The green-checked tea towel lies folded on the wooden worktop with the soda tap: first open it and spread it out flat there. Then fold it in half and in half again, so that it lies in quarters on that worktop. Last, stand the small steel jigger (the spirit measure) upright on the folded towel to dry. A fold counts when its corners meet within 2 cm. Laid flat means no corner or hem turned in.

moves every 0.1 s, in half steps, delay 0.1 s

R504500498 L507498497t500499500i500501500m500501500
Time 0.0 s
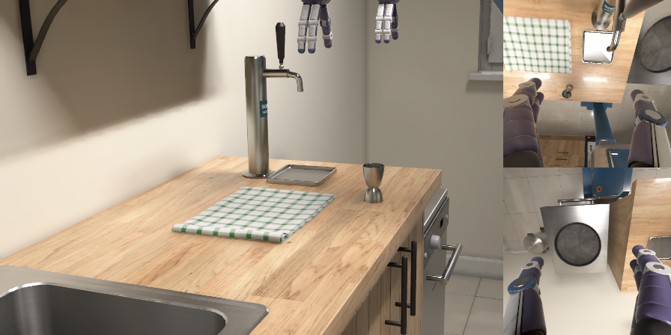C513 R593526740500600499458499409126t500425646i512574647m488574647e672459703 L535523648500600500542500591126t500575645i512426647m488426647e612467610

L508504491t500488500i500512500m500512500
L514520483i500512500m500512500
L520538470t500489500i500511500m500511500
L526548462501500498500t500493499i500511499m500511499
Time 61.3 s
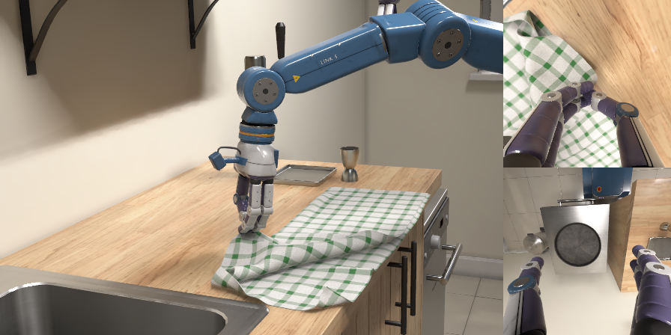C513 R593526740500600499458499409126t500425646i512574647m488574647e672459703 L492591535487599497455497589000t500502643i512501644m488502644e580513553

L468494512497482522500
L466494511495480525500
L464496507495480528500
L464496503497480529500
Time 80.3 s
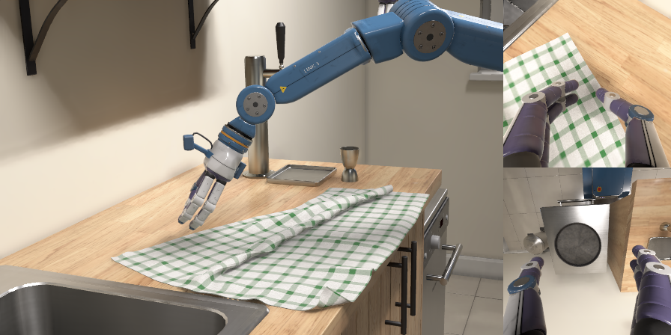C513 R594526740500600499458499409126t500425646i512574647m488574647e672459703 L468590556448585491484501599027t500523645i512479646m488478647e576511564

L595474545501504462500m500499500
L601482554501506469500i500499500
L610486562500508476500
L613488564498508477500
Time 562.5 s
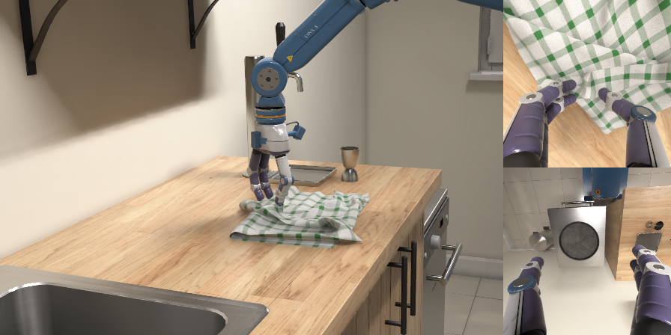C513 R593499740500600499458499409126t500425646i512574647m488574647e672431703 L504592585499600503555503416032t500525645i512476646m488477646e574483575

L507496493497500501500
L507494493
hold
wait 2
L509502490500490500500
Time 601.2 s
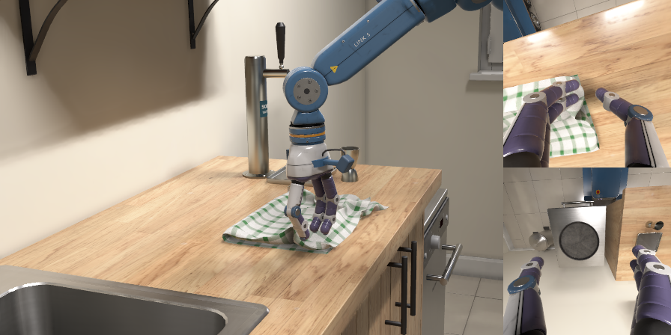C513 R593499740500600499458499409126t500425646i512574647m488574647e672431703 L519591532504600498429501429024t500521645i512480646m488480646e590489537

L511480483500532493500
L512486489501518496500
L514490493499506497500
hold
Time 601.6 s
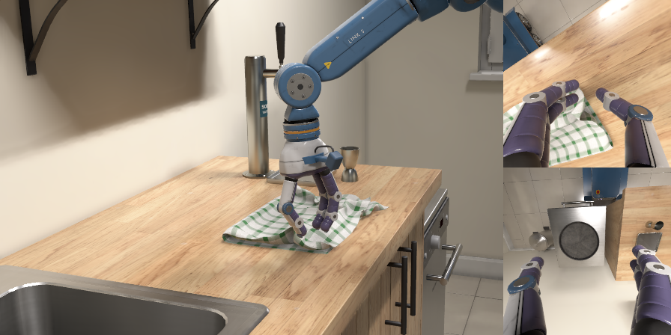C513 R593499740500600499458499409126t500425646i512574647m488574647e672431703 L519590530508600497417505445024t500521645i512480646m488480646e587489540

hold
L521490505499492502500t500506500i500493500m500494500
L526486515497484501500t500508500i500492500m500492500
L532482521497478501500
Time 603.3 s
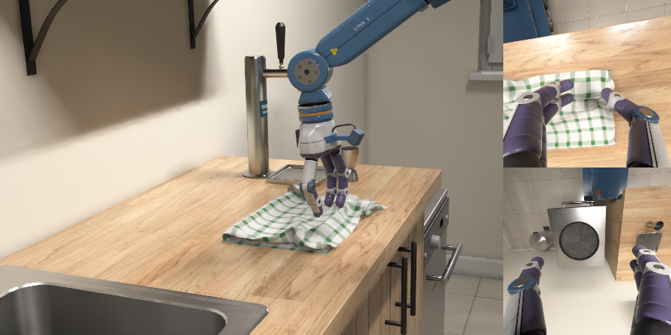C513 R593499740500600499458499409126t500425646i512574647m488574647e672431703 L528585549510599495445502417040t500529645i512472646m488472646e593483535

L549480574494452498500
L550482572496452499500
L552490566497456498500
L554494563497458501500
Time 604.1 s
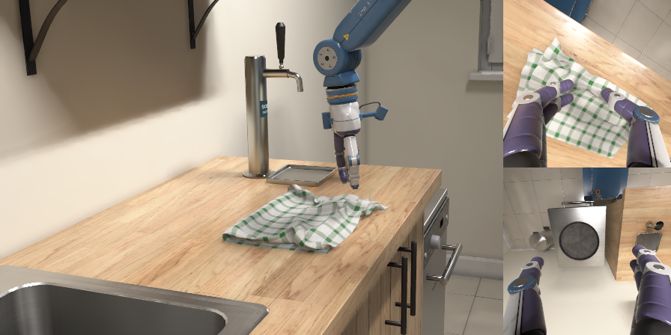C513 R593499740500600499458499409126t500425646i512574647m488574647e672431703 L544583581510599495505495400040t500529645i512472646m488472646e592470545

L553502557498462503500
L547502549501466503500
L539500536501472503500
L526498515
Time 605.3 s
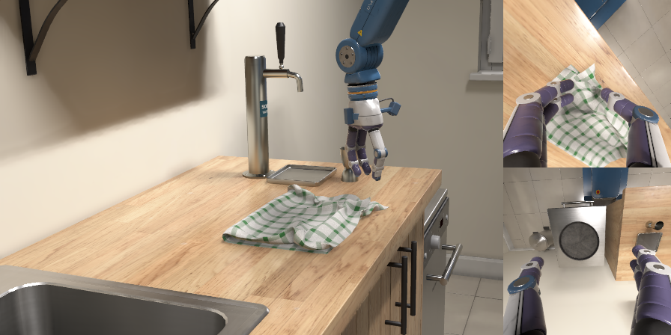C513 R593499740500600499458499409126t500425646i512574647m488574647e672431703 L554584596507600497532494406036t500527645i512474646m488473646e590461560

L517508490503528499500t500495499i500503500m500504500
L518510491503532499500t500499500i500501500m500502500
L521510490502532501500
L521508490502534501500i500499500
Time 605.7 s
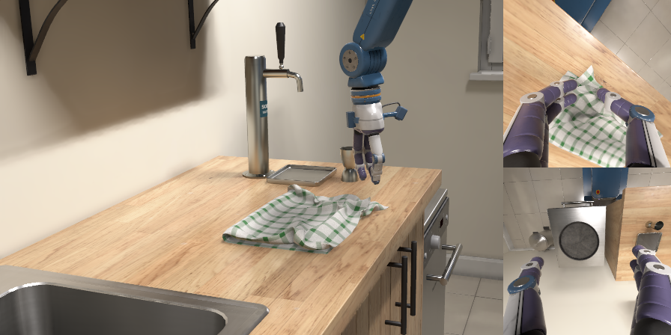C513 R593499740500600499458499409126t500425646i512574647m488574647e672431703 L556586596507600497512496401028t500523645i512478646m488477646e589462560

L521508490503534499500
L519510489503534499500
L519510489503532499500
L519508489500530500500
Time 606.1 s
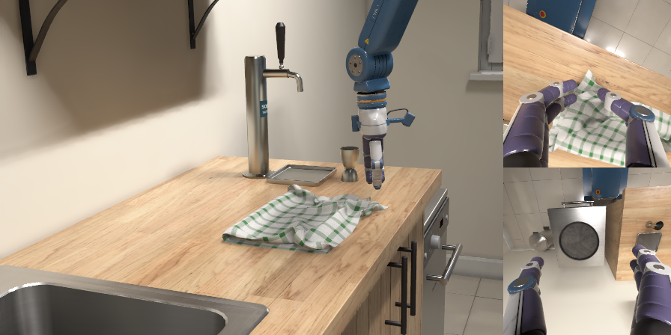C513 R593499740500600499458499409126t500425646i512574647m488574647e672431703 L558589596505600498487498401029t500523645i512477646m488477646e589463559

L519506489500526500500
L517502490500516500500
L512500489501506498500
hold
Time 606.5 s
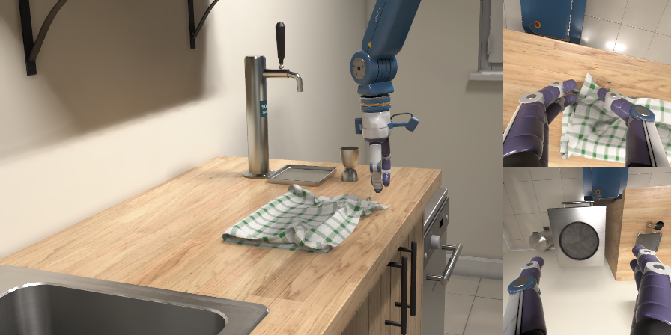C513 R593499740500600499458499409126t500425646i512574647m488574647e672431703 L560590596505600497471499404029t500523645i512477646m488477646e588464558

L511498488
hold
L516500491503500499500
L519504496511502498500
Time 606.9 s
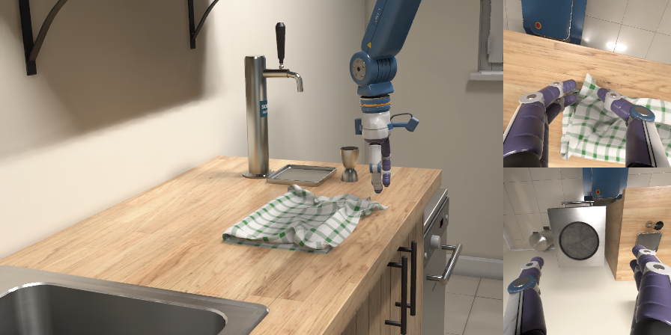C513 R593499740500600499458499409126t500425646i512574647m488574647e672431703 L560590596505600498471500404029t500523645i512477646m488477646e588464558

L524510497518504495500
L527514496521506495500
L527514496519506493500
L525514495515506496500
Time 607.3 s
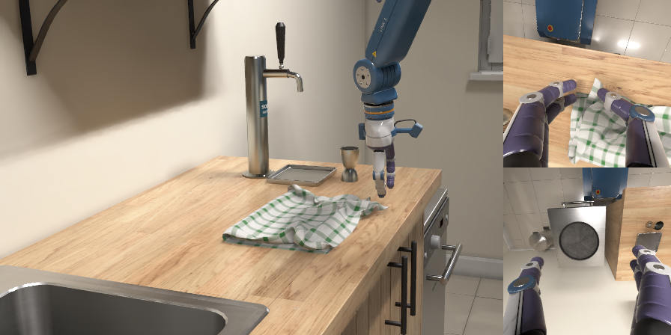C513 R593499740500600499458499409126t500425646i512574647m488574647e672431703 L562593599508599511468513406029t500523645i512477646m488477646e589469550

L521516495511504498500
L517518490
L513516487500502500500
L513514485
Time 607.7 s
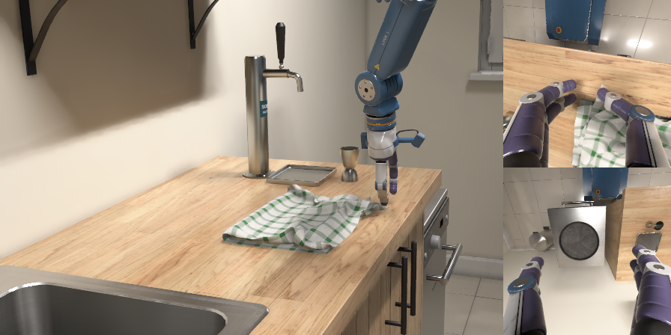C513 R593499740500600499458499409126t500425646i512574647m488574647e672431703 L564598600510598518467520408029t500523645i512477646m488477646e588474547

L513508485499504502500
Lt500501500
hold
Lt500502501
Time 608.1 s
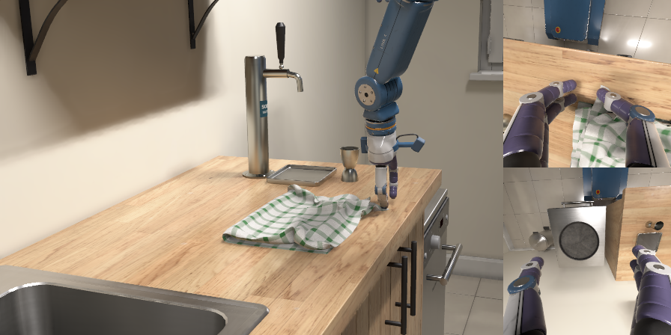C513 R594499740500600499458499409126t500425646i512574647m488574647e672431703 L564599600510598517467520408029t500523645i512477646m488477646e587474549

hold
L514498490t500503501
L515500496
L514500500t500503501
L515500503
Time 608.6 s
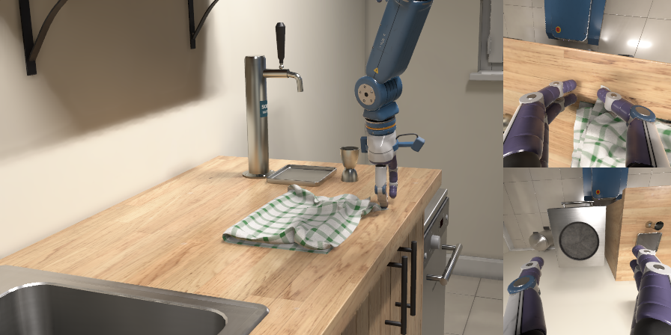C513 R594499740500600499458499409126t500425646i512574647m488574647e672431703 L564599601510598517467520408030t500524645i512477646m488477646e586473552

L516500506
L513500506
L508500506t500502501
L507500504t500502502
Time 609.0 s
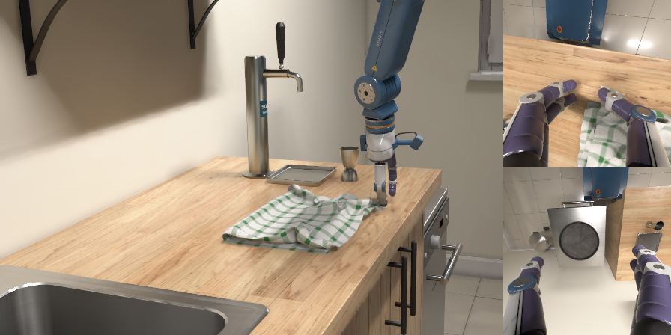C513 R594499740500600499458499409126t500425646i512574647m488574647e672431703 L564599605510598517467519408030t500524645i512477646m488477646e584470559

L505500503500502500500
L503500502t500501502
L504500498
L507502490502502501500
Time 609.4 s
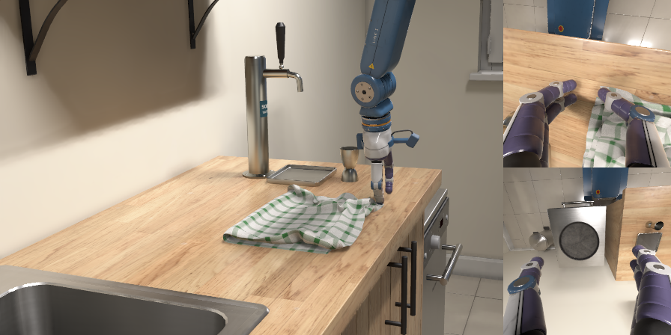C513 R594499740500600499458499409126t500425646i512574647m488574647e672431703 L563599609511598517467519407030t500524646i512477646m488477646e582468568

hold
hold
L507500486
L503500488t500503500
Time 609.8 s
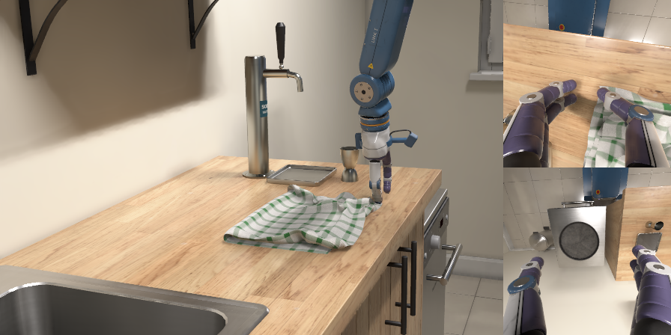C513 R594499740500600499458499409126t500425646i512574647m488574647e672431703 L562599609510598517468520407029t500523646i512477646m488477646e582468569

L501500488
L501498488
L498498489t500504501
L498496489500500500500
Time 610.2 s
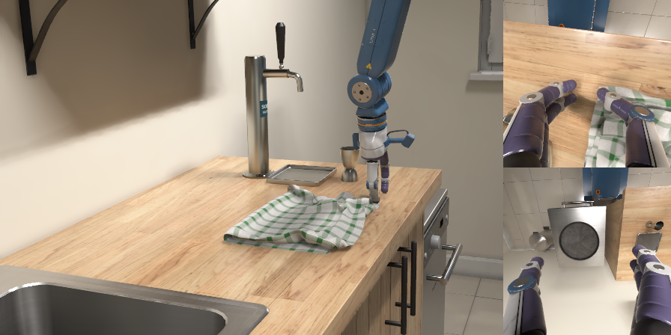C513 R594499740500600499458499409126t500425646i512574647m488574647e672431703 L561599610510598517467520408029t500523645i512477646m488477646e581468570

L499496490
L499496490
hold
hold
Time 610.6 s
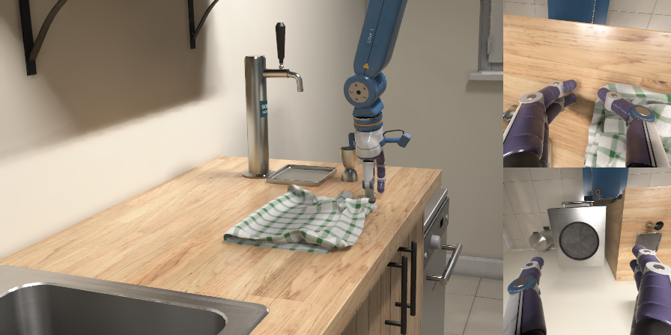C513 R594499740500600499458499409126t500425646i512574647m488574647e672431703 L559599611511598517467520408030t500524646i512477646m488477646e581468572

hold
hold
L509488487
L507480486
L507472486497496501500t500501500
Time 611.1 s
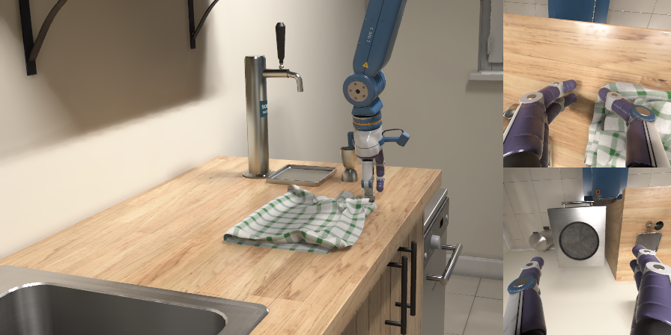C513 R593499740500600499458499409126t500425646i512574647m488574647e672431703 L559598611511598518467520408032t500526646i512477646m488477646e581468571

L507470483494492501500t500498499
L503472481490484501500
L500476478486476500500
L498480477483470500500
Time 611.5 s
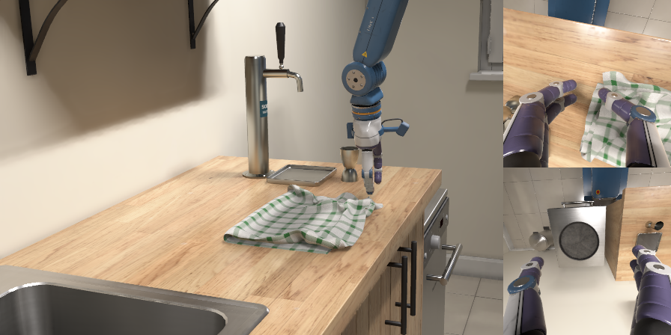C513 R594499740500600499458499409126t500425646i512574647m488574647e672431703 L558593609509599514475516405031t500525645i512477646m488477646e584464569

L496482478483470503500
L496482478483470503500
L496482478483470500500
L499484480486474500500
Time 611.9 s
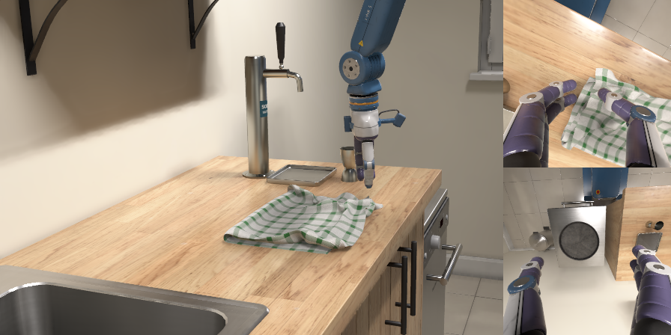C513 R593499740500600499458499409126t500425646i512574647m488574647e672431703 L555590607505600504496504400031t500525645i512477646m488477646e586461572

L500486483487478501500
L503492485492488502500
L503496488
hold
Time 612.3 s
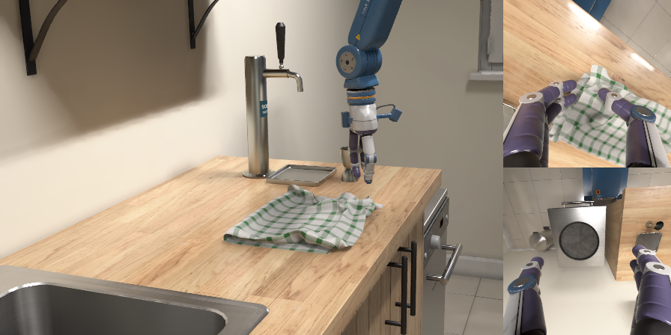C513 R593499740500600499458499409126t500425646i512574647m488574647e672431703 L554588605505600498509498400031t500525645i512477646m488477646e586459576

hold
L504496498497486501500t500506500i500494500m500493500
L500496507496472502500t500515500i500485500m500485500
L497494515496462502500
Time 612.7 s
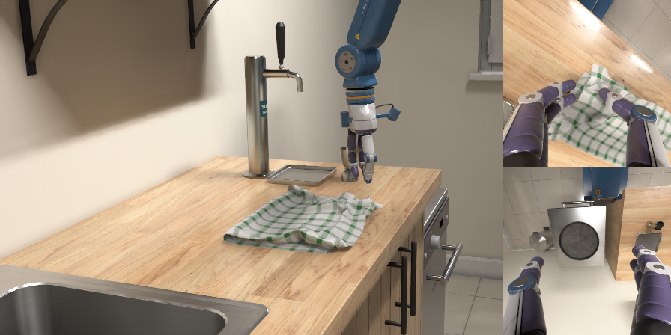C513 R593499740500600499458499409126t500425646i512574647m488574647e672431703 L553587606505600497515497401036t500527645i512474646m488474646e586458577

L497492519494454501500t500509500
L494492523493450503500
L493494524493450503500
L492492523495450504500
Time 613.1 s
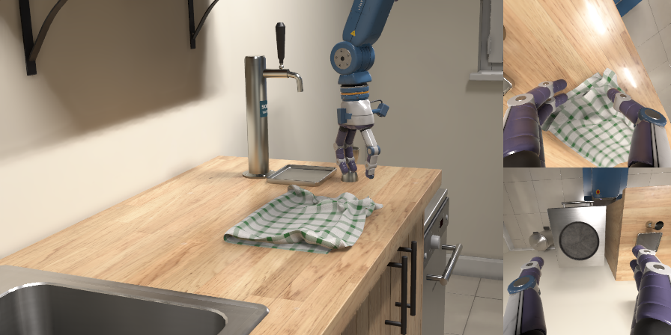C513 R593499740500600499458499409126t500425646i512574647m488574647e672431703 L551586612504600495546493412059t500539645i512462646m488463646e587457588

L493492524495450504500
L493492524496450502500
L494492523496452502500
L492492519496458502500
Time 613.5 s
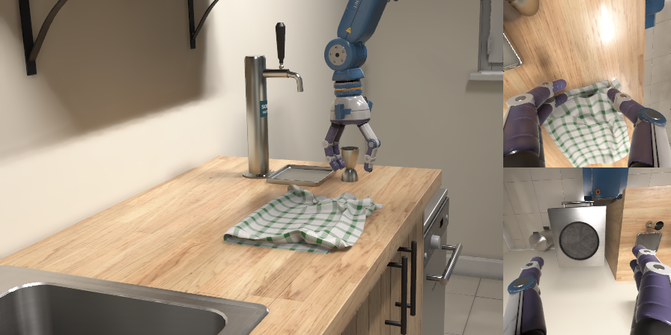C513 R593499740500600499458499409126t500425646i512574647m488574647e672431703 L549585618505600493575491434059t500539645i512462646m488463646e588457598

L495494514496468502500
L498496506499482502500
hold
hold
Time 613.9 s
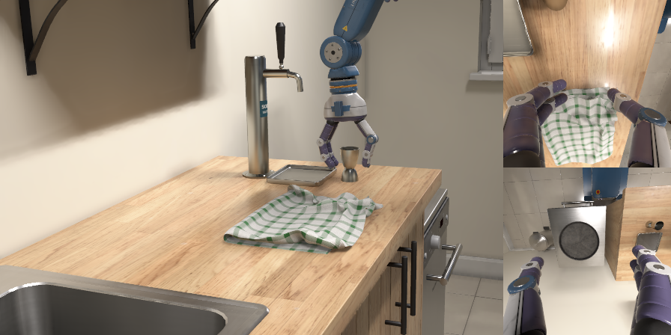C513 R593499740500600499458499409126t500425646i512574647m488574647e672431703 L548584621505600492586491450059t500539645i512462646m488463646e589457603

L503498495500500500500
L504500493
L513504485501498498500
L522508471505498496500
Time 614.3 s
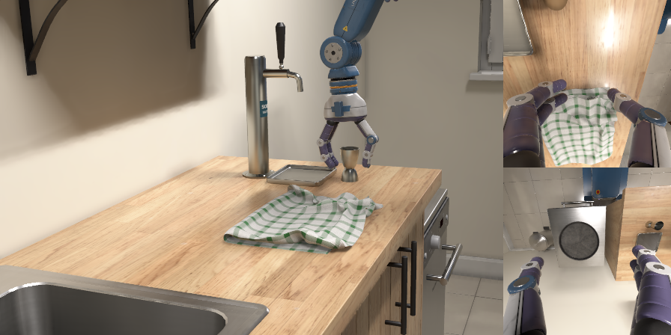C513 R593499740500600499458499409126t500425646i512574647m488574647e672431703 L548585621506600492586491451059t500539645i512462646m488463646e589457603

L529510457509496494500
L533512447510496492500
L537514445510496492500
L540514445508496491500
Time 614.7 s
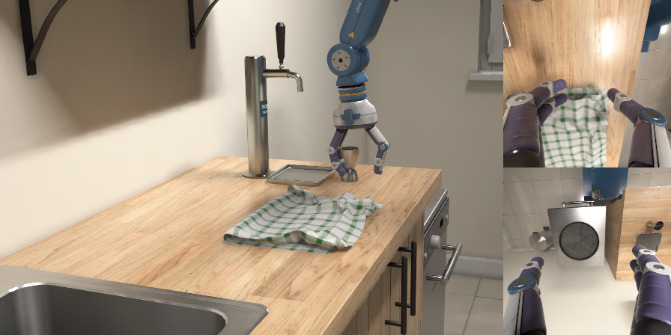C513 R593499740500600499458499409126t500425646i512574647m488574647e672431703 L554587613511599500587490452059t500539645i512462646m488463646e586458590

L540512445508496491500
L539512446508496491500
L535514451507496493500
L532516456504496493500
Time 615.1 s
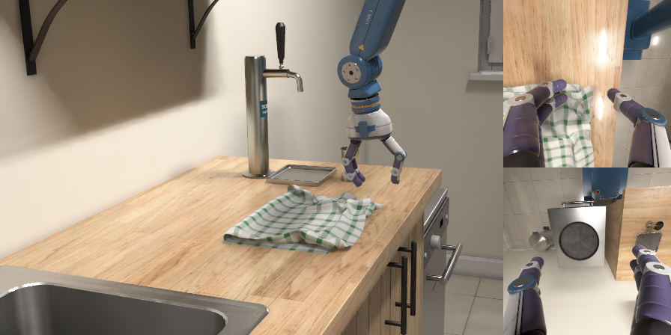C513 R593499740500600499458499409126t500425646i512574647m488574647e672431703 L561591605517598508588489453059t500539645i512462646m488463646e585463569

L524520468
L515520481
L509518490
L508516491
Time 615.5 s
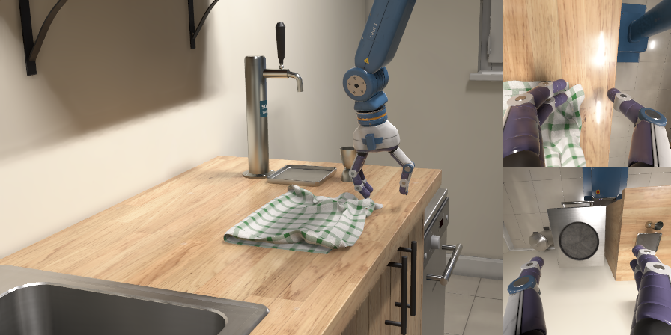C513 R593499740500600499458499409126t500425646i512574647m488574647e672431703 L563596601519598510588488454059t500539645i512462646m488463646e585468560

L509508490500500500500
hold
hold
hold
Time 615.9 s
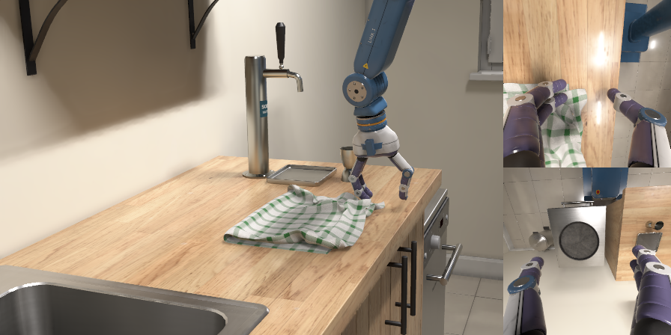C513 R593499740500600499458499409126t500425646i512574647m488574647e672431703 L563598601519598510588488454059t500539645i512462646m488463646e583470562

hold
hold
L503496492
L497496493
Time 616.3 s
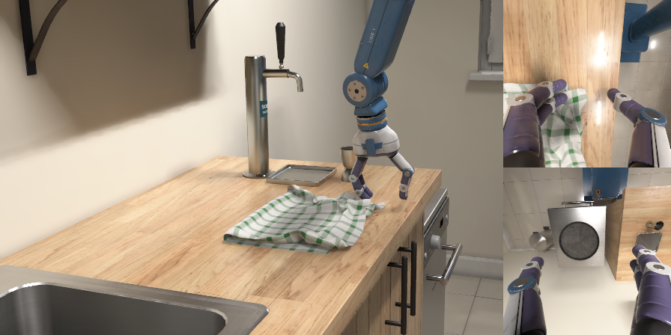C513 R593499740500600499458499409126t500425646i512574647m488574647e672431703 L563598601519598510588488454059t500539645i512462646m488463646e583470562

L496496495
L495494497
L492494497
L492496497
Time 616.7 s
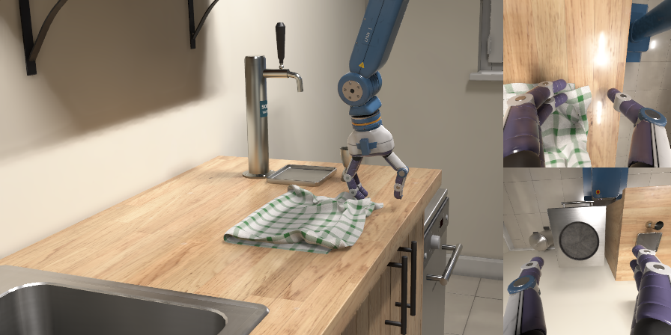C513 R593499740500600499458499409126t500425646i512574647m488574647e672431703 L560597602519598510588488454059t500539645i512462646m488463646e582469565

L493496496
L496496495
L500496493
hold
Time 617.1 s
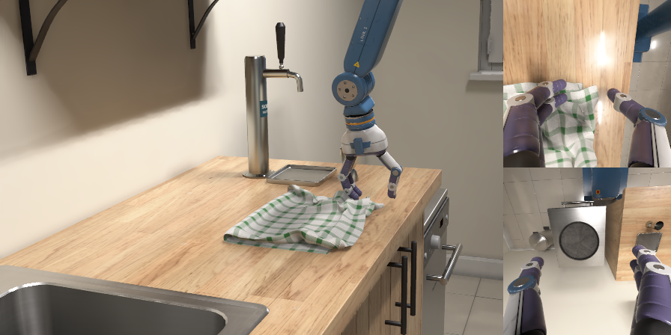C513 R593499740500600499458499409126t500425646i512574647m488574647e672431703 L558598604519598510588488454059t500539645i512462646m488463646e581469569

hold
L507492490t500494500i500506500m500506500
L507486490t500488500i500512500m500512500
L507482490t500488500i500512500m500512500
L508480488t500488500i500512500m500512500
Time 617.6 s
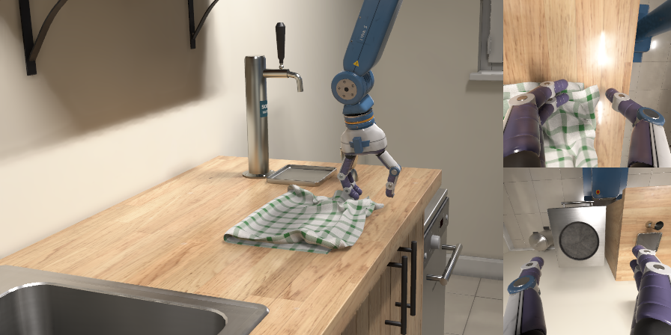C513 R593499740500600499458499409126t500425646i512574647m488574647e672431703 L557597604519598510588488454050t500534646i512467646m488467646e582468568

L508478488499498502500t500488500i500512500m500512500
L507480490t500488500i500512500m500511500
L506486492499496504500t500489500i500512500m500511500
L504490493502492508500t500494498i500504499m500504499
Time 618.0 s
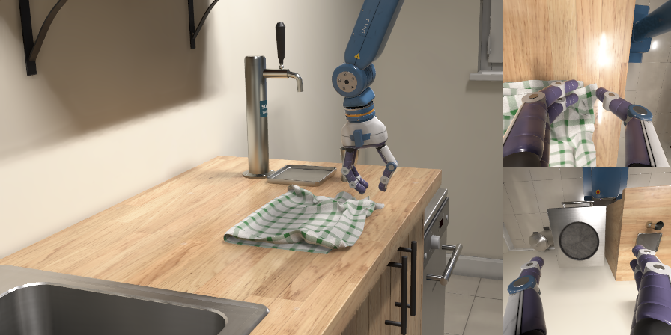C513 R593499740500600499458499409126t500425646i512574647m488574647e672431703 L558593604518598511588489454021t500519646i512481647m488481647e584466566

L503494495504488512500t500496500i500504500m500504500
L502498494504486515500t500494498i500505499m500504499
L503500492503488517500t500487495i500510497m500510497
L503500492502490518500t500498499i500502499m500502499
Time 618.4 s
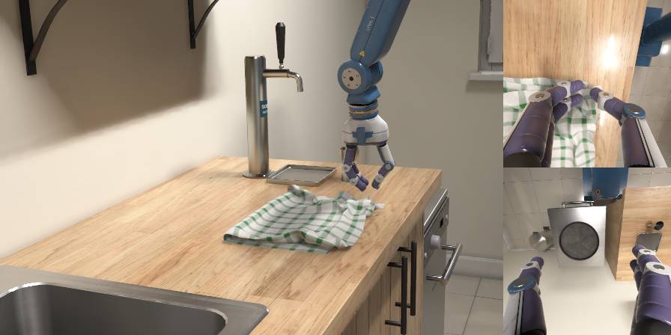C513 R593499740500600499458499409126t500425646i512574647m488574647e672431703 L556592605509599514592497461007t500512645i512488646m488488646e585466562

L504500493503490517500t500504502i500498501m500499501
L506502494503490517500i500496502
L508504496503490517500
L512508496504492515500
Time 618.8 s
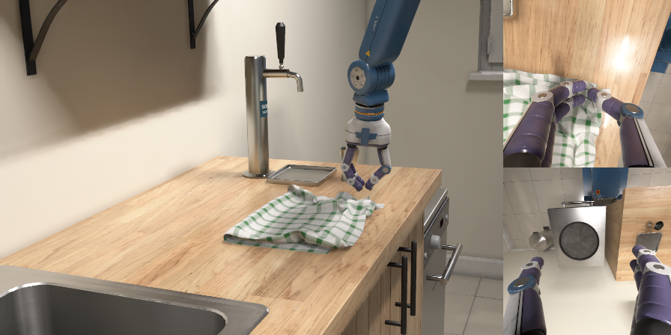C513 R593499740500600499458499409126t500425646i512574647m488574647e672431703 L554593607496598518595509469003t500510645i512490646m488490646e586467559

L515514496503494509500
L518518495
L521522495499498502500
L521524495
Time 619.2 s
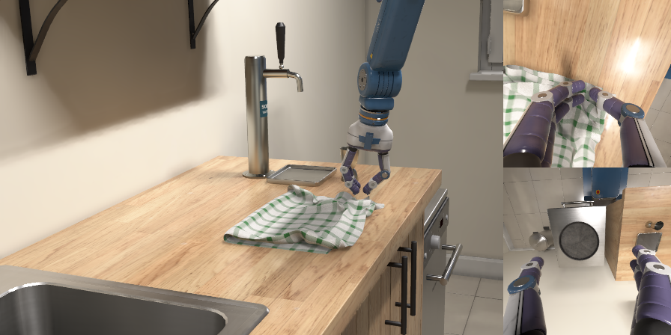C513 R593499740500600499458499409126t500425646i512574647m488574647e672431703 L553596608489597520596516475005t500512645i512489646m488489646e585468559

L523524494500500500500
L521520495
hold
hold
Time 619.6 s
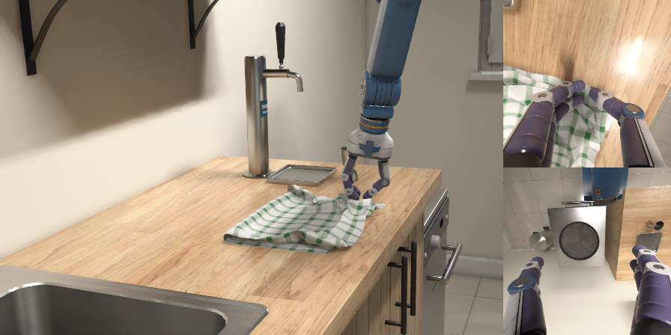C513 R593499740500600499458499409126t500425646i512574647m488574647e672431703 L553600608488597520596517475005t500511645i512489646m488489646e583470562

Lt500502501
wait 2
Lt500503501i500491500m500491500
hold
Li500491500m500490500
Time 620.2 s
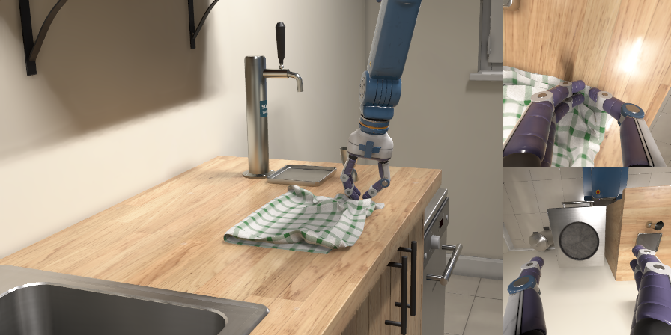C513 R594499740500600499458499409126t500425646i512574647m488574647e672431703 L553600608488597520596517475006t500511645i512488646m488488646e583470562

Li500493500m500493500
Li500496500
hold
hold
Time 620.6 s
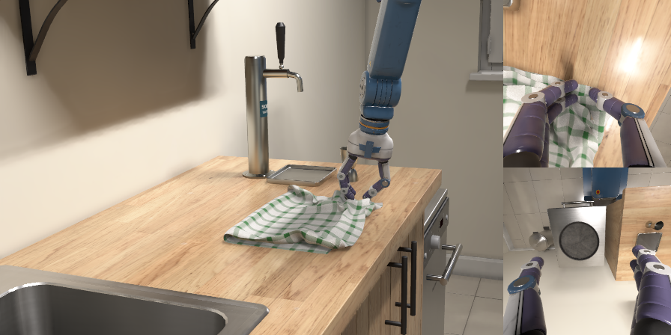C513 R593499740500600499458499409126t500425646i512574647m488574647e672431703 L553600608488597520596517475016t500511645i512478646m488478646e583470562

hold
hold
L518506488496504495500
L516502487495506489500
hold
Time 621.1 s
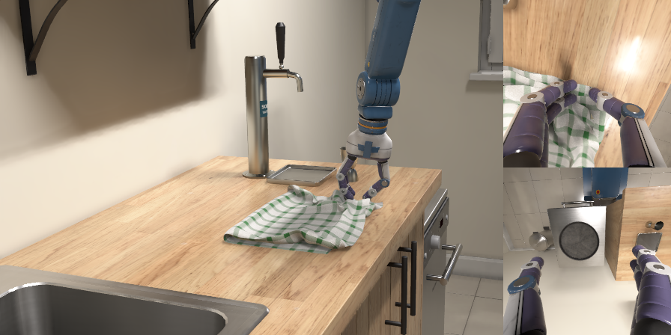C513 R594499740500600499458499409126t500425646i512574647m488574647e672431703 L552600607491598519596514475017t500511645i512477646m488477646e583470562

L518502491499504497500
hold
L519500486499506502500
hold
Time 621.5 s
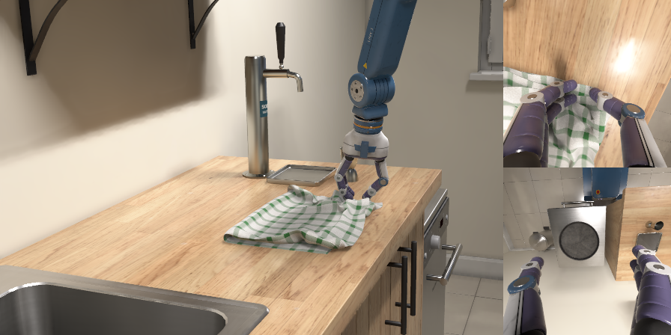C513 R594499740500600499458499409126t500425646i512574647m488574647e672431703 L552600608494598519596510475017t500511645i512477646m488478646e582470565

hold
Li500491500m500491500
Li500488500m500488500
hold
hold
